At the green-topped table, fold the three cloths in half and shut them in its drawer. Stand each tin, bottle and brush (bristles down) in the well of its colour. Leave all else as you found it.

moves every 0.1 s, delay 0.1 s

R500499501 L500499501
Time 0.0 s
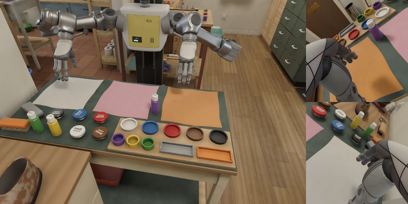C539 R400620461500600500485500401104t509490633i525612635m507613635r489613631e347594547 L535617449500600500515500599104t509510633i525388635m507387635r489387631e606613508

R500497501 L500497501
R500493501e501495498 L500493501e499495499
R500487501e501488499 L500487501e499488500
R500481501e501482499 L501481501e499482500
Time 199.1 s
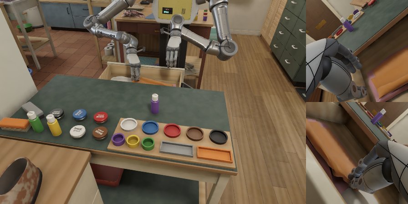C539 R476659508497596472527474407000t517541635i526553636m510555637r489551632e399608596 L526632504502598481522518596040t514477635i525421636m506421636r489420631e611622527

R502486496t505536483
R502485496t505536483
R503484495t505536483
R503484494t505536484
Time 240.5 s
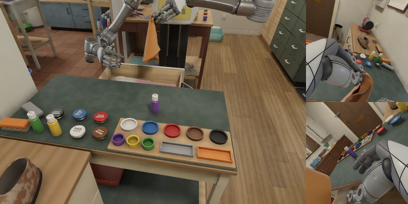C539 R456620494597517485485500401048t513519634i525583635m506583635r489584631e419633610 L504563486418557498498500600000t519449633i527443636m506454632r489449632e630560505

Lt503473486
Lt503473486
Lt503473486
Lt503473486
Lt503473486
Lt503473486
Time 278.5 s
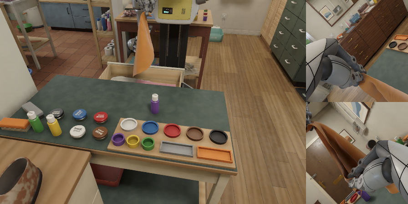C539 R496599477557500418421474444000t517541636i527554636m506554637r489552631e485653606 L494555472524597490420526554000t519448633i528442637m506456631r489449631e542505529

Rt502517495 Lt503475487
Rt502517494 Lt503475487
Rt502517494 Lt503475487
Rt502517494 Lt503475487
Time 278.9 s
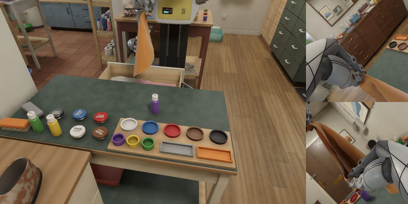C539 R496599477557500418421474444000t517542636i527554636m506554637r489552631e485653606 L494555472524597490420526554000t519448633i528442637m506456631r489449631e542505529

Rt502517495 Lt503475487
R500499502501499501500t502517495 L503499501499501500500t503475487e500498501
R498498503502499502500t502517495e489500498 L506499501499502501500t503475487e504492502
R496496505504498503500t502517494e485500497 L508500501498504502500t503475487e510487502
R495494507505498504500t502517494e484500495 L511501500497505502500t503475487e515484500
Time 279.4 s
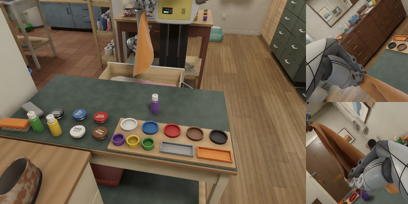C539 R495599478558503419422474443000t517542636i527554636m506554637r489552631e483653606 L495555471524597488421526555000t519448633i528442637m506456631r489449631e543503530

R493493508507497505500t502517494 L513502500497507503500t503475487
R492492508508497505500t502517495e474498490 L514503500497508503500t503474487e526488491
R492491508508497506500t502517495 L514504500497508504500t503474487e528491490
R492490507507496507500t502517495 L513505500496508504500t503474487e527492491
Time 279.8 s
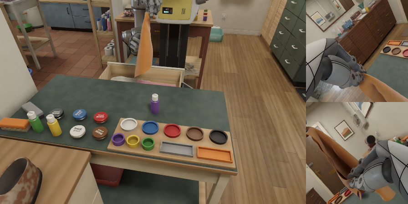C539 R492597481561515422426475437000t517542636i527554636m506554637r489552631e475653604 L500556471518597481426526562000t519448633i528442637m506456631r489449631e551495529

R493489507507496507500t502517494 L513504500496509505500t503474486e527491493
R493488507508496507500t502517494 L512504501497509505500t503474486
R494488507508497508500t502517494e467490478 L513505501497509505500t503474486
R494488507508497508500t502517495e464487478 L512506500496509505500t503474486
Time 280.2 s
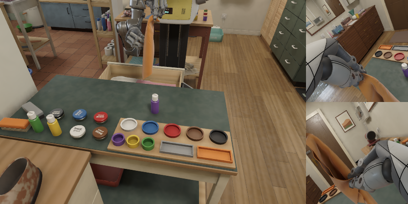C539 R489594484563530428432476431000t517542636i527553636m506554637r489552631e464651597 L504559470509596474433525570000t519448633i528443637m506456631r489449631e563491526

R494487506508496508500t502517495e468486476 L511506500496510506500t503474486
R494486506508496508500t502517495e470484474 L511507501496510506500t503474486
R494484506508495508500t502517494e464478472 L513508502496510507500t503474486
R494482506508495509500t502517494e462474471 L513508503496511508500t503474486
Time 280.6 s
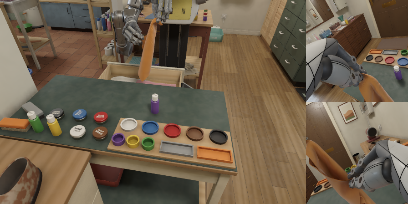C539 R486589487562544436439476425000t517542636i527554636m506554637r489552631e450645587 L508562470497595468442525578000t519448633i528443637m506456631r489449631e575489524

R494481506508495510500t502517494e466472469 L513509504496512508500t503474486
R494480506507495510500t502517495e472471468 L513511504496512509500t503474486
R495479505507495510500t502517495 L512512505496512510500t503474486
R496478504508496510500t502517495 L511511505497512510500t503474486
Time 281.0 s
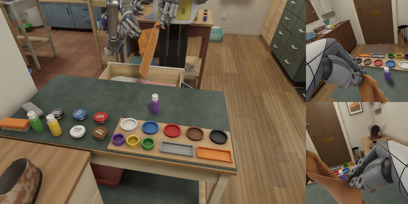C539 R483582489559559445447477418000t517542636i527554636m506554637r489552631e437634575 L512566471480591464453523585000t519448633i528443637m506456631r489449631e589490521

R496479504508496510500t502517494 L510510505497512509500t503474486
R497480504507496510500t502517494e476461473 L509511506497511509500t503474486
R499481504506496511500t502517494e472457478 L508510505498511510500t503474486e536527486
R501482503506496511500t502517495e472454481 L506510505499511510500t503474486e538535484
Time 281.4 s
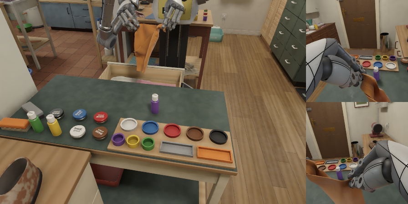C539 R480575491553572455455479413000t517542636i527553636m506554637r489552631e426619562 L514570473462585465465522591000t519448633i528443637m506456631r489449631e603496517

R502484502506496510500t502517495e474453484 L505509504500510510500t503474486e536540484
R502485501506497510500t502517495e478454486 L503507504500510509500t503474486e534542487
R502485501505497510500t502517494e481455488 L504507503499509509500t503474486e533543489
R502485502505497510500t502517494e484456490 L504509504500509509500t503474486e532544491
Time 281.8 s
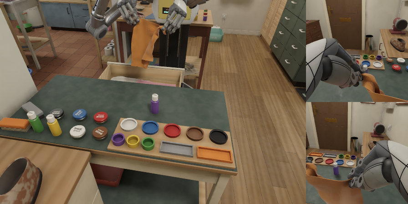C539 R480569492542583464463480409000t517542636i527554636m506554637r489552631e415599555 L515574475447579471476519595000t519448633i529442637m506456631r489449631e618510511

R502486502505497510500t502517494e487457491 L503509503500509510500t503474486e531544494
R502487501505497510500t502517495e489458492 L502506502500510510500t503474486e528537499
R502488501505497510500t502517495e491459494 L503507502500510510500t503474486e527532502
R503488501504497510500t502517495e493460495 L503507503501509509500t503474486e524534502
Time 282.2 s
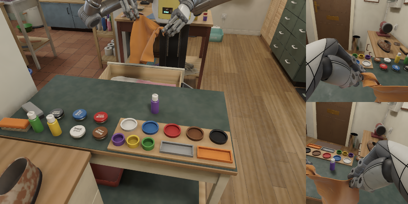C539 R481565492532590471469481407000t517542636i527553636m506554637r489552631e409580551 L515576477435572477485517597000t519448633i529442637m506456631r489449631e630526509

R503489501503497509500t502517494e497466495 L502506503501508509500t503474486e522537502
R502490501503498508500t502517494e499473495 L500507503501507508500t503474486e517534502
R501493501503499506500t502517494e500478496 L500505501501505506500t503474486e512526502
R501494501502499505500t502517495e498483498 L500502501501504505500t503474486e510520502
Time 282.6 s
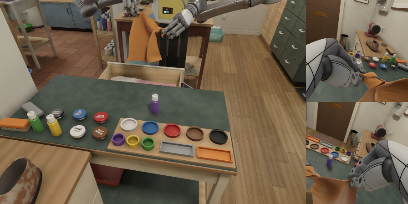C539 R481560493519595477475482405000t517542636i527553636m506554637r489552631e408565549 L515580479423563488496514599000t519449633i529443636m506457631r489449631e639539510

Rt502517495 Lt503473486
Rt502517494 Lt503474486
Rt502517494 Lt503474486
Rt502517494 Lt503474486
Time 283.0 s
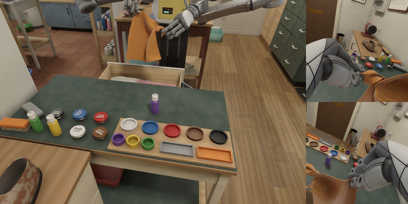C539 R481559493516596479476483404000t517542636i527553636m506554637r489552631e407560549 L515579479421561490498514599000t519448633i529442637m506457631r489449631e641544511

Rt502517495 Lt503474486
Rt502517495 Lt503474487
Rt502517494 Lt503474487
Rt502517494 Lt503474486
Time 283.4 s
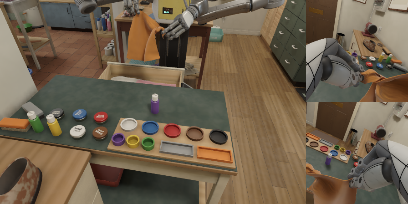C539 R481559493516596479476483404000t517542636i527553636m506554637r489552631e407560549 L515580479421561490498514599000t519448633i529442637m506457631r489449631e642544511

Rt502517494 Lt503474487
Rt502517495 Lt503474486
Rt502517495 Lt503474486
Rt502517494 Lt503474486
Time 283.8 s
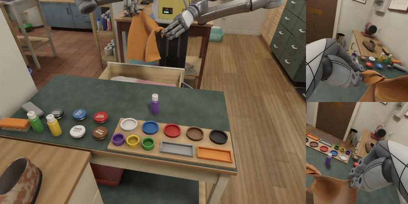C539 R481559493516596479476483404000t517542636i527553635m506553637r489552631e407560549 L515580479421561490498514599000t519448633i528442637m506457631r489449631e641544511

Rt502517494 Lt503474487
Rt502517494 Lt503474487
Rt502517495 Lt503474487
Rt502517495 Lt503474486
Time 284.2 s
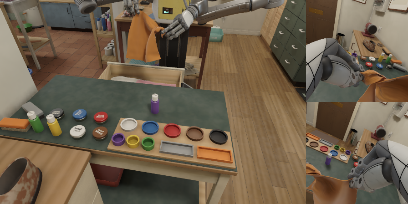C539 R481559493516596479476483404000t517542636i527553635m506553637r489552631e407560549 L515580479421561490498514599000t519448633i528442637m506457631r489449631e641544511

Rt502517494 Lt503474486
Rt502517494 Lt503474486
Rt502517494 Lt503474486
Rt502517495 Lt503474486
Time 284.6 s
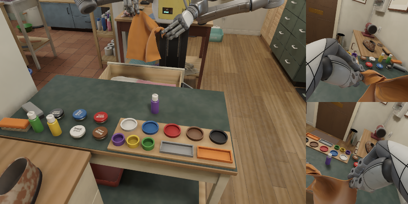C539 R481559493516596479476483404000t517542636i527553635m506553637r489552631e407560549 L515580479421561490498514599000t519448633i528442637m506457631r489449631e641544511

Rt502517495 Lt503474486
Rt502517494 Lt503474487
Rt502517494 Lt503474487
Rt502517494 Lt503474486i492521491
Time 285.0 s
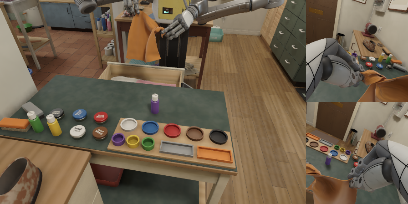C539 R481559493516596479476483404000t517542636i527553635m506553637r489552631e407560549 L515580479421561490498514599000t519448633i528442637m506457631r489449631e641544511

Rt502517495e499498501 L500500501t502480490i493517493m500498501r500498500
R501499501500500501500t502517495e498493502 L499500501t500492497i494513496m501495503r500499500
Rt502517494e497491503 L498500502t499506501i496504498m501488504r500495500
R501499500500500502500t502517494e498490502 L498500502500501501500t499506502i498505499m501491504r500498500
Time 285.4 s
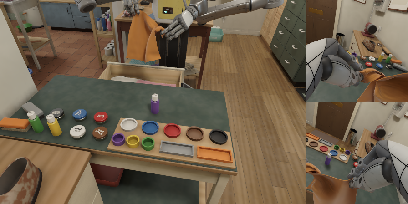C539 R481559493516596479476483404000t517542636i527553635m506553637r489552631e407559549 L514580479421561490498514599000t519448633i527439637m506455632r489447631e641544510

R501498500501500502500t502517494e499490502 L498502501t498510501i497504497m501489503r500495500e499511499
R502497500501500502500t502517495e501487500 L499502501500501502500t498508502i497507497m500493503r500499500e502515499
R502498500501500503500t502517495e501487499 L499503502500501503500t498513501i497504496m500491502r500496500e501516500
R502498500501500503500t502517494e501489499 L500502502500502503500t498511502i498505497m500493503r500499500
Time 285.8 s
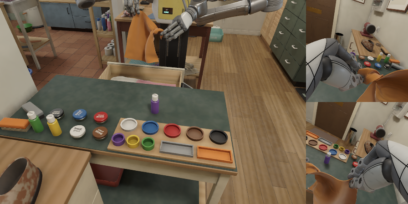C539 R481559492513597480477483404000t517542636i527553635m506553637r489552631e406554550 L514581479420559491499513599000t518455634i525440636m506448633r489443631e641548510

R502498500502500503500t502517494e500491499 L500503502501502503500t498510500i499499497m500493501r500495500
R501498500502500503500t502517494e501489499 L501503501501502504500t500501500i501496501r500497500e505517504
R502498500502499503500t502517495e502488499 L502503501501503505500t500500499i501492502m500494500r500494500e508524505
R502498499502499503500t502517495e502488499 L504504501502504506500i501495502
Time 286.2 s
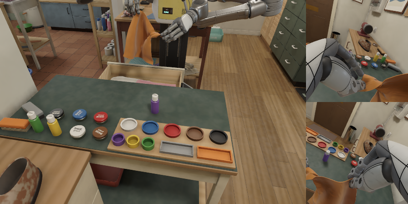C539 R481559492508598482478485404000t517542636i527553635m506553637r489552631e407548549 L513582479417555494502512599008t516464635i524440634m506439635r489439631e643553511

R502498499502499504500t502517494 L507505500502506507500t500503500i501494501m500494500r500494500e513529510
R502498500502499505500t502517494e504488497 L509505500502507508500t500501500i500498500m500498500r500498500e517537514
R502498499502499505500t502517494e504485498 L511506499503507509500t499503500i500496500m500496500r500496500
R502497499502500505500t502517495 L511506499503507510500t500501500i500499500m500499500r500499500
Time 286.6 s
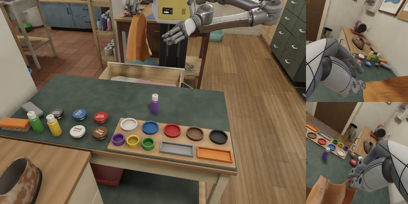C539 R482559491502599486480486403000t517542636i527553635m506553637r489552631e408543549 L516584479412547504509510599014t516465634i525435635m506434635r489433631e648565515

R501497500502500504500t502517495e505488497 L511507499503507510500t499504500i500496500m500496500r500496500e513532516
R501498500502499504500t502517494e504487499 L510508499503506509500t500501500i500499500m500499500r500499500
R500498500502499504500t502517494 L510509500504505508500t499504500i500496500m500496500r500496500
R500498500502499505500t502517494e505488498 L510510500504505508500t500501500i500499500m500499500r500499500
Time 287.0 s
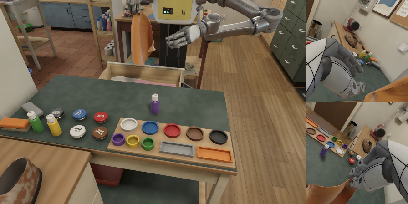C539 R482558491496599489482488402000t517542636i527553635m506553637r489552631e410537548 L520587479407535514517507598020t516468634i525432635m506431635r489430631e654577522

R501498500502500505500t502517495e505486498 L510511500503506507500t499504500i500495500m500496500r500496500
R501497500502500504500t502517495 L511512499503506507500t500501500i500499500m500499500r500499500
R501498500502499504500t502517494e505490498 L511513499504505507500t499504500i500496500m500496500r500496500
R500498500501499505500t502517494e505488499 L511514500504505507500t499506500i500494500m500494500r500494500
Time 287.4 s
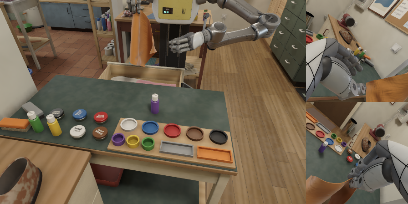C539 R482557490490599492483490402000t517542636i527553635m506553637r489552631e412532547 L525592479406524524525504597027t515471634i525428635m506428635r489427631e657586527

R500497501501500505500t502517494e505487499 L511513500503504506500t499509500i500490500m500491500r500491500
R501498501501500504500t502517495e505489499 L510512499503504506500t498511500i500489500m500489500r500490500
R501499501501500503500t502517495e504492499 L508511500503503505500
R500499501501500502500t502517494 L506508500502502503500r500496500
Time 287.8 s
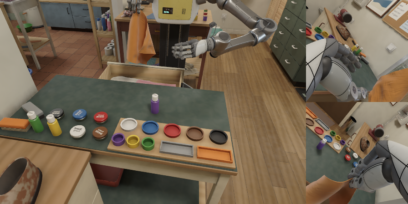C539 R482557490483598494484491402000t517542636i527553635m506553637r489552631e414526547 L529597478406514531531501595048t513481634i525417635m506417635r489417631e658594533

R500498501t502517494 L503504501501501501500
Rt502517494 L501500501
Rt502517495
Rt502517495 L500499501
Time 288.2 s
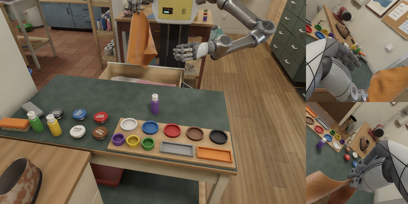C539 R482557490482598494484491402000t517542636i527553635m506553637r489552631e415525547 L530599478406512532532501595053t513484634i525415635m506414635r489414631e659596534

Rt502517494
Rt502517494
R499499501t502517494 L499499501
R498499501t502517495 L498499501
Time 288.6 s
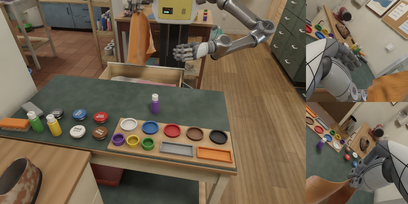C539 R482557490482598494484491402000t517542636i527553635m506553637r489552631e415525547 L530599478406512532532501595053t513484634i525415635m506414635r489414631e659596534

Rt502517495
Rt502517494
Rt502517494
Rt502517494
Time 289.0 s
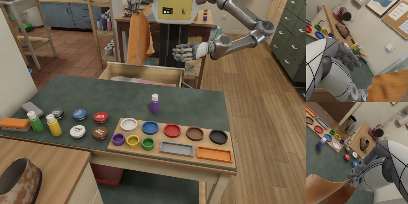C539 R482557490482598494484491402000t517542636i527553635m506553637r489552631e414525547 L530599478406512532532500595053t513484634i525415635m506414635r489414631e658596534

Rt502517495
Rt502517495
Rt502517494
Rt502517494
